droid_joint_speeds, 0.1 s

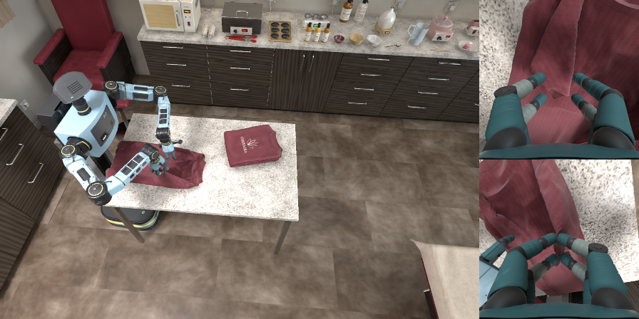R joints 87 44 -88 110 -88 84 -1, 436 -111 144, -2 13 -99, -39 -91 -12, 0, tips 19 -10 128, 19 4 128, -19 8 129, -19 -8 128. L joints 74 24 -86 99 -105 93 6, 434 48 74, -1 5 -100, 38 -93 -5, 40, tips 19 29 131, 19 -28 131, -19 -28 131, -19 28 131. Torso joints 682. Base. Camera 1016 -897 1540, -9 55 -83, 99 17 1

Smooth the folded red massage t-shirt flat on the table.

[0.05, 0.04, 0.08, -0.09, 0.14, 0.08, 0.02, 1.00, 0.000, 0.000, 0.000, 0.000, 0.000, 0.000, 0.000, 0.000, 0.000, 0.000, 0.000, 0.000, -0.03, -0.19, -0.04, -0.23, 0.01, -0.03, -0.15, 0.64, 0.000, 0.000, 0.000, 0.000, 0.000, 0.000, 0.000, 0.000, 0.000, 0.000, 0.000, 0.000, 0.000, 0.000, 0.000, 0.00]
